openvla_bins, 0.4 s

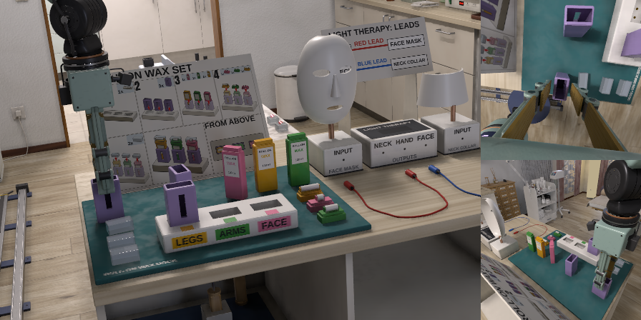R -287 37 1471, 8 94 34, 27 30 -91, 52. Camera 609, -8 -94 -33

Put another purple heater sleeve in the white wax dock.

128 133 130 128 127 128 36
